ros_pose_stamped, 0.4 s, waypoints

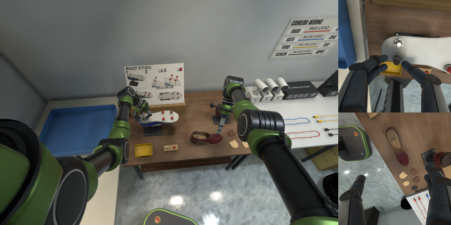R 673 -115 1065, 0 0 -100, 100 0 0, 126, tips 0 -75 146, 12 74 147, -12 74 147. L 626 356 971, -2 7 -100, 38 -92 -7, 29, tips 0 24 145, 12 -22 146, -12 -22 146. Base. Camera 108 23 1817, 58 17 -80, 28 -96 0
right_pose: {position: {x: 0.6728, y: -0.1151, z: 1.0646}, orientation: {x: -0.707, y: -0.707, z: 0.002, w: 0.001}}
right_gripper: {position: 0.1261}
right_thumb: {thumb_x: 0.0000, thumb_y: -0.0748, thumb_z: 0.1456}
right_index: {index_x: 0.0115, index_y: 0.0736, index_z: 0.1467}
right_middle: {middle_x: -0.0115, middle_y: 0.0736, middle_z: 0.1467}
left_pose: {position: {x: 0.6260, y: 0.3556, z: 0.9709}, orientation: {x: -0.980, y: -0.195, z: 0.003, w: 0.035}}
left_gripper: {position: 0.0290}
left_thumb: {thumb_x: 0.0000, thumb_y: 0.0239, thumb_z: 0.1453}
left_index: {index_x: 0.0115, index_y: -0.0221, index_z: 0.1462}
left_middle: {middle_x: -0.0115, middle_y: -0.0223, middle_z: 0.1462}
base: {forward: 0.0000, left: 0.0000, turn_left: 0.000}

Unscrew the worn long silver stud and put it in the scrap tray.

right_pose: {position: {x: 0.6730, y: -0.1151, z: 1.0646}, orientation: {x: -0.707, y: -0.707, z: 0.002, w: 0.001}}
left_pose: {position: {x: 0.6279, y: 0.3542, z: 0.9733}, orientation: {x: -0.942, y: 0.333, z: -0.011, w: 0.034}}
left_gripper: {position: 0.0288}
left_thumb: {thumb_x: 0.0000, thumb_y: 0.0237, thumb_z: 0.1456}
left_index: {index_x: 0.0115, index_y: -0.0219, index_z: 0.1463}
left_middle: {middle_x: -0.0115, middle_y: -0.0218, middle_z: 0.1463}
base: {forward: -0.0001, left: 0.0001, turn_left: 0.000}
